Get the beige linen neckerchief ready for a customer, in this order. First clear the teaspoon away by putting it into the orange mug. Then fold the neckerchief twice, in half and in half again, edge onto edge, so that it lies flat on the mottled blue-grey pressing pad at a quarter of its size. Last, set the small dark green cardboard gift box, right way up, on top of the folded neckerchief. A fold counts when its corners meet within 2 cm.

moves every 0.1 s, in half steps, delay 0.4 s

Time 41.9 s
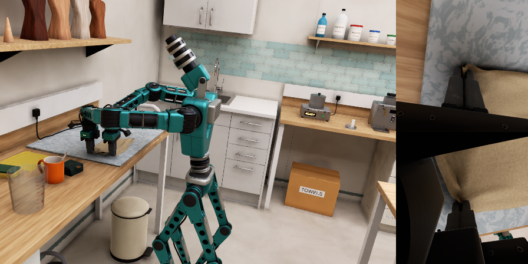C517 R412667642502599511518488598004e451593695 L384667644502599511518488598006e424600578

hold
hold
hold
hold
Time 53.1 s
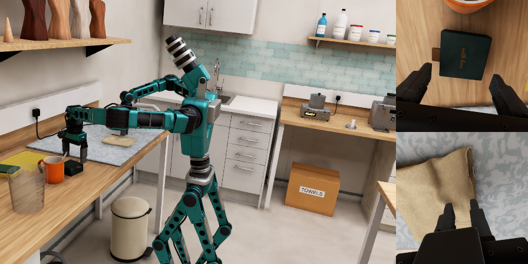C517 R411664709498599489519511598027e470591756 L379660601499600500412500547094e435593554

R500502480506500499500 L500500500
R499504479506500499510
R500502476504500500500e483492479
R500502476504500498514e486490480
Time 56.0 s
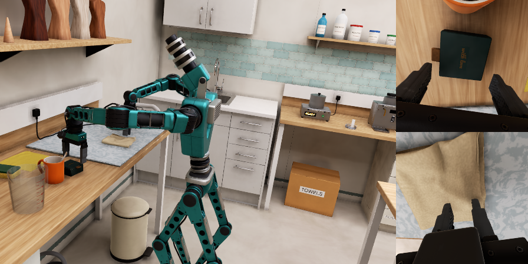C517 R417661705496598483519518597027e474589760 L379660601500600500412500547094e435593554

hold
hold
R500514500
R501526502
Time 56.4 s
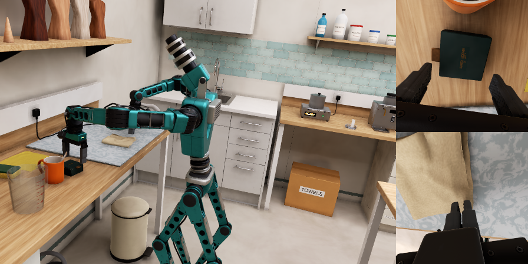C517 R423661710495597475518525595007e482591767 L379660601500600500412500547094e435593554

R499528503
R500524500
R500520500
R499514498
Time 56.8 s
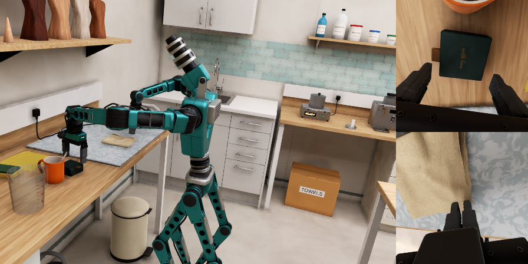C517 R423662710495597475518525595007e483592767 L379660601500600500412500547094e435593554

R500506496
R500502491
R500502487
R499502485
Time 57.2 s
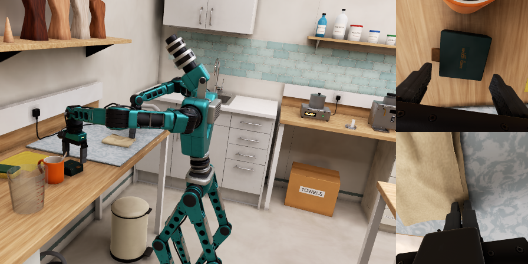C517 R423667710495597475519525595007e482594767 L379660601499600500412500547094e435593554

R500502487
R501502488500500500508
R501502488510500498500e481484483
R499502489518500496517
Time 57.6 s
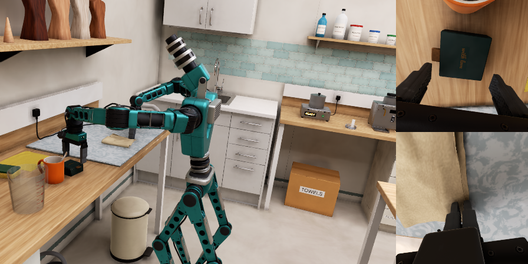C517 R423668708495597475519525595007e481595766 L379660601499600500412500547094e435593554

R498502490521500497500
R498502492516500497512
R498502490510500498500
R498502490508500498500
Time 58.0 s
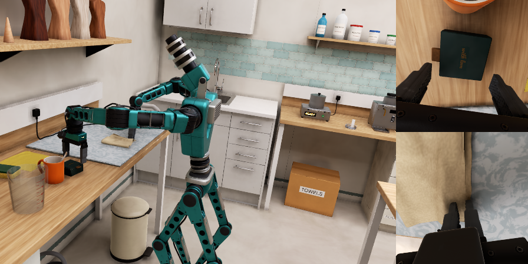C517 R423668706496597478519523596015e478593764 L379660601499600500412500547094e435593554

hold
hold
hold
hold
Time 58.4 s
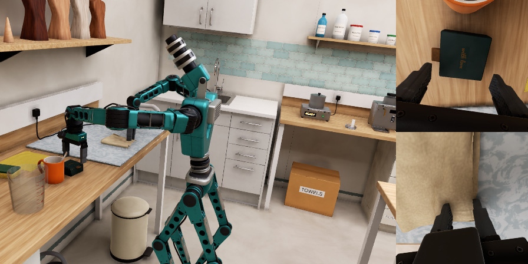C517 R423668703498599490519510598036e473590759 L379660601499600500412500547094e435593554

R496486502496500502497
R492472506492500502490
R487474510481502502500
R485484511471502505500
R482490513466502507493
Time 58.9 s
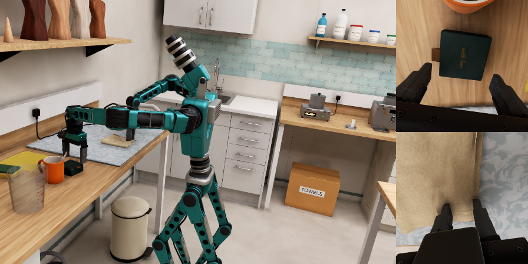C517 R422668703498600492519508598035e472590757 L379660601499600500412500547094e435593554

R481490511466502507488
R483490510470502507500
R486492509474502506500
R492494506486502502500
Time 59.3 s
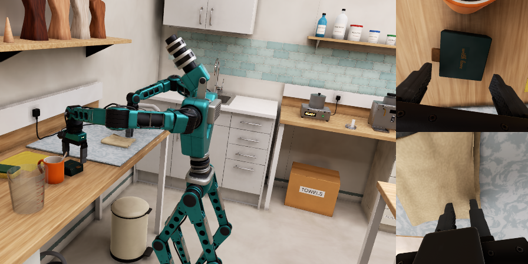C517 R420663705496598479519522596025e477591762 L379660601500600500412500547094e435593554

hold
hold
hold
R483506506498500501500e490500494
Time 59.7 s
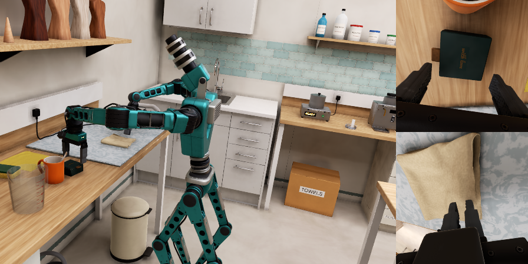C517 R416661707490590457519544588013e483598768 L379660601500600500412500547094e435593554

R467512509496500502500e481506487
R462520509
R469526508497500499500
R480524505
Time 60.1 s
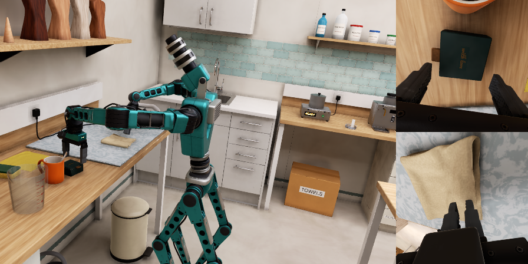C517 R416661707490589455519546587013e484598768 L379660601500600500412500547094e435593554

R494520501
R498510496
R499506494
R498506487
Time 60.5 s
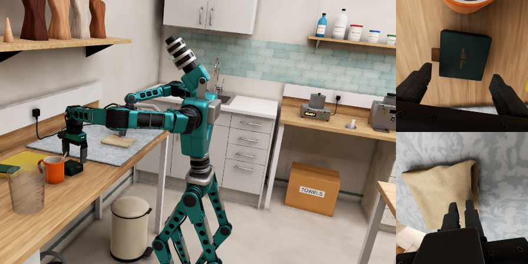C517 R409665709490588453519548586013e479601765 L379660601499600500412500547094e435593554

R498506486
R498506486
R498506487
R500506491
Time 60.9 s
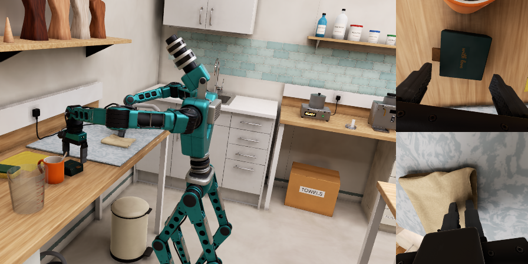C517 R408667709490588453519548586013e478602765 L379660601499600500412499547094e435593554

hold
hold
R502506495512500497503
R501508493524500495507
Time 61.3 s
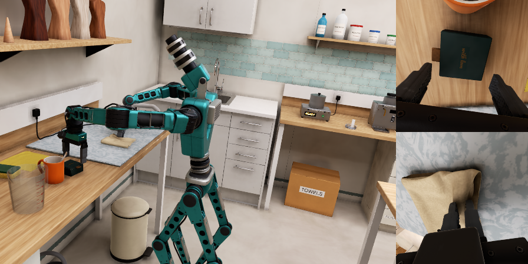C517 R407667707490588453519548586013e477602764 L379660601499600500412499547094e435593554

R500508491531500492500
R501508493535500490513e460462457
R499506494536500492500
R499508494534500493513
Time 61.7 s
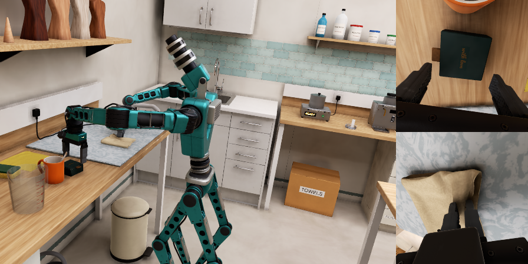C517 R407667706490589456520545587013e476601763 L379660601499600500412500547094e435593554

R499504489526500494500
R498502490518500496517
R497502488512500497500
R498502486506500499518
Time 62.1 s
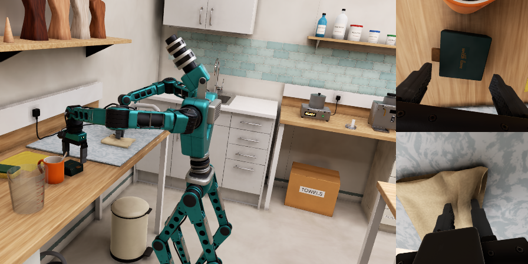C517 R407667704495598480521521596030e468594754 L379660601499600500412499547094e435593554

R497500484504500500500
R498500486502500499517
R498500486
R498500486500500500516
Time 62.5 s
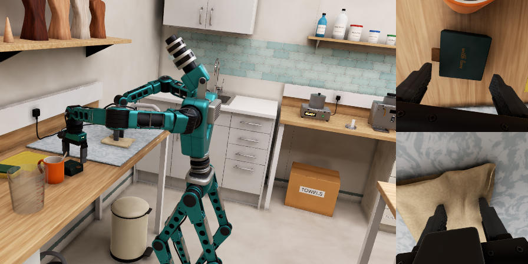C517 R406668702499600495522505597055e463591747 L379660601499600500412500547094e435593554

R498500486
R496500486502500499500
R498500492
hold
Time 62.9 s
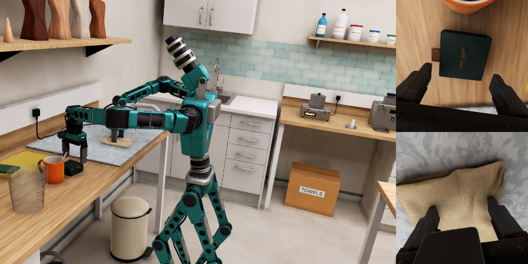C517 R406668699499600497522503598080e461591744 L379660601500600500412500547094e435593554

hold
hold
R499498503488500503497
R500494504478500506490
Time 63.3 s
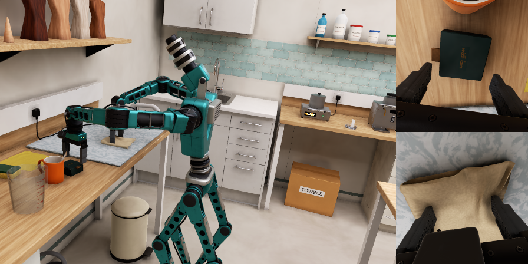C517 R405668696500600498522502598093e460591742 L379660601500600500412500547094e435593554

R502496508484500503500
R502502508496500500496
R502510504512500497500
R501514502524500495506e477486460
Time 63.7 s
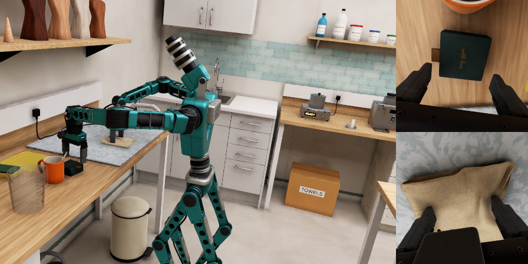C517 R405667696498600492522508597089e461592743 L379660601500600500412500547094e435593554

R499510498518500496500
R498506496508500498513
R500504496
R498504492
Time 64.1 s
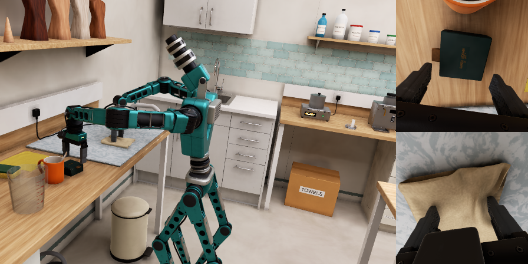C517 R405668697498600494522507597080e462592746 L379660601499600500412499547094e435593554

hold
R500504496
hold
hold
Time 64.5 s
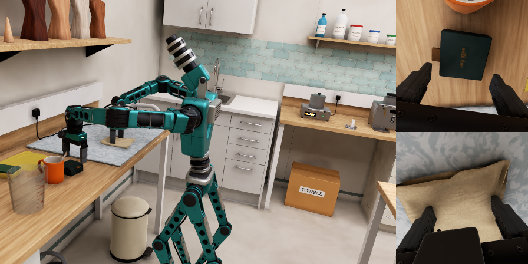C517 R405668697499600500522500598093e459591741 L379660601499600500412500547094e435593554

R496486500497500499497
R491470504496500500494
R482468513484500503500
R476476516472500507496
R475484521466500507500
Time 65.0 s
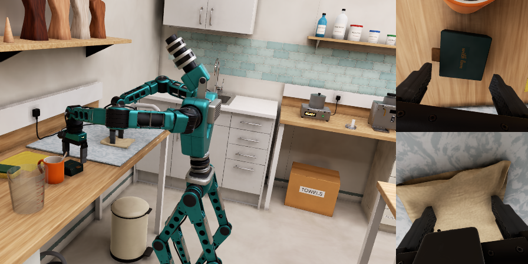C517 R405668696500600499522501598093e459591741 L379660601499600500412500547094e435593554

R473488522464500508497
R475496521470500507500
R477506517477500507500
R486516509486500502500
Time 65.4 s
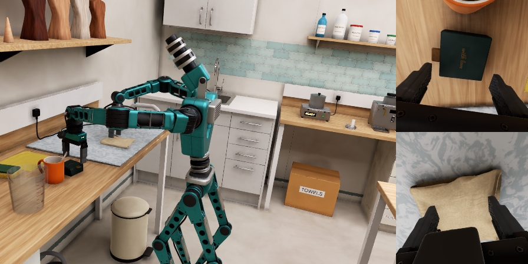C517 R401662699497599484521516596083e462591746 L379660601500600500412500547094e435593554

R495520503
R498514496e495500494
R498506492
R498504487
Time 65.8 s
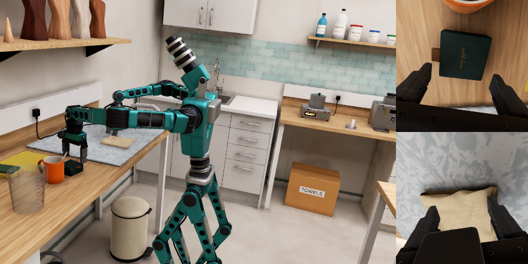C517 R395662703492593464520537591080e466598752 L379660601499600500412499547094e435593554

R499504485
R499504485
R500506487502500499500
R499510489514500496500
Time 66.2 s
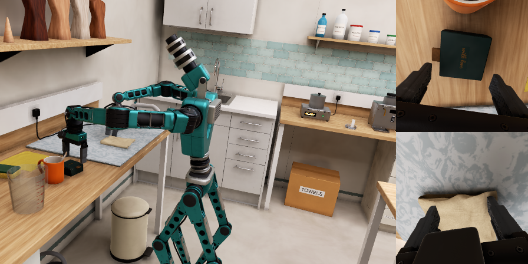C517 R395664703492593464520537591080e466599752 L379660601499600500412499547094e435593554

R500516491528500493500
R500518491534500493500
R500518496534500493500
R501516497530500493500
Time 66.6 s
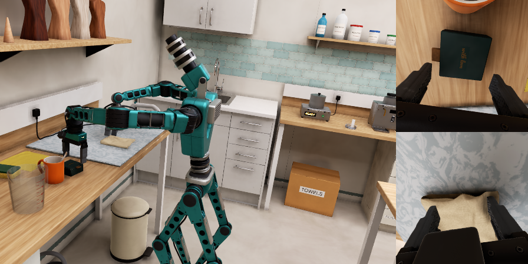C517 R395664700492594466521535591080e465599750 L379660601499600500412500547094e435593554

R501514497524500495506
R500510496516500497500
R499506494505500497513
R499504494
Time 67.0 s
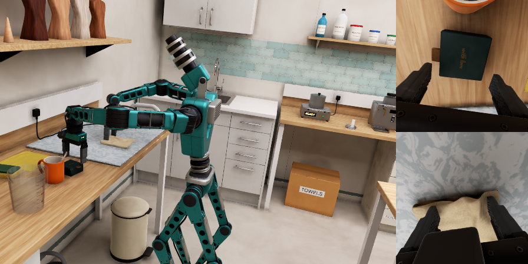C517 R395667699497599487521513597079e459595741 L379660601499600500412500547094e435593554

R498504492
hold
R500504496
hold
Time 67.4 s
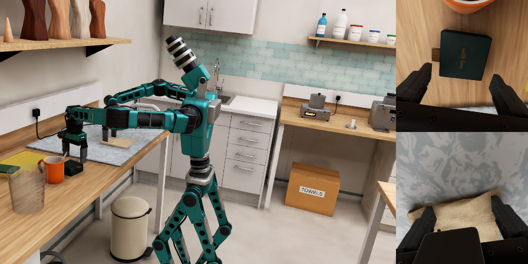C517 R394668698500600499522501598092e456595735 L379660601499600500412500547094e435593554

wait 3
R502484499e502482499
R504466500
R523454511493500503500
R546454527482500504500
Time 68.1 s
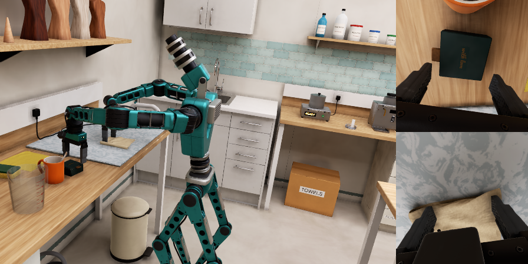C517 R394668698500600499522501598092e456595734 L379660601499600500412499547094e435593554

R563466539476500505500
R573478543471500505500
R575482542471500505500
R569484538474500506500
